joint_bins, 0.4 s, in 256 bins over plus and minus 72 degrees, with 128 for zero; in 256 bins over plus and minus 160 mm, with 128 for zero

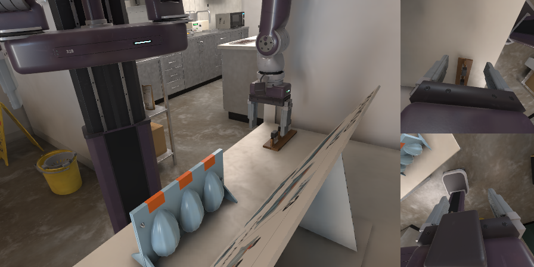R joints 12 7 26 123 0 23 -13, 331 -247 286, 0 0 -100, 0 -100 0, 94. L joints 31 47 31 106 -9 -3 90, 318 339 85, 0 -1 -100, -93 -38 0, 83. Torso joints 930. Base. Camera 801 -109 388, -81 40 -44, 47 88 -7

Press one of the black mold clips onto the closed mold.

128 128 128 128 128 128 128 255 140 137 127 121 129 127 114 226 128 128 128 128
